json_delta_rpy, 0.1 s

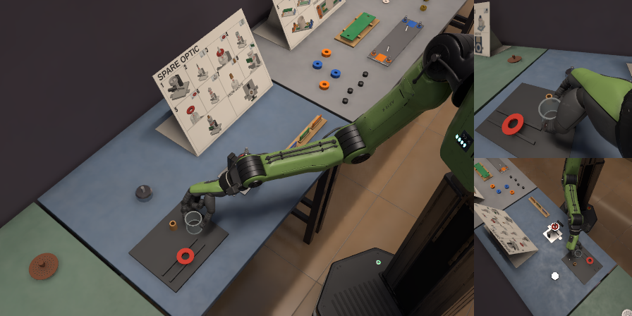R 648 -265 68, 47 37 -80, 62 -79 0, 27, tips 15 17 124, 15 74 125, 6 44 65, -10 41 57. Base. Camera 751 362 1157, -21 -57 -79, -94 35 0

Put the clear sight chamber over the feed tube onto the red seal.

{"arm": {"position": {"x": -14.9, "y": -9.0, "z": 13.2}, "rotation": {"roll": 0.0, "pitch": 0.0, "yaw": -1.3}, "grip": 0.13}}
